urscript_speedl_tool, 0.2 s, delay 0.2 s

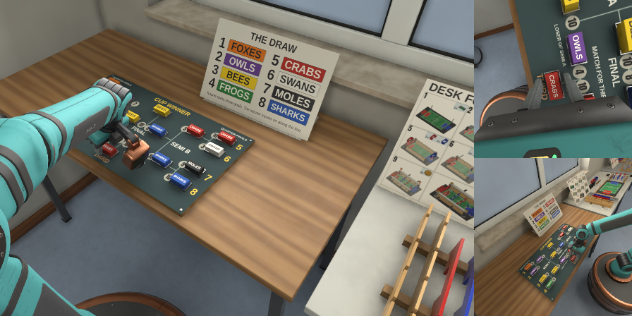R -378 717 756, -34 91 24, 58 0 81, 42. Camera 1556, 0 71 70, 100 0 0

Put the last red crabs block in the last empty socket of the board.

speedl(in_tool([0.039, -0.006, -0.095, 0.00, 0.00, 0.00]), a=5)
rq_move(158)
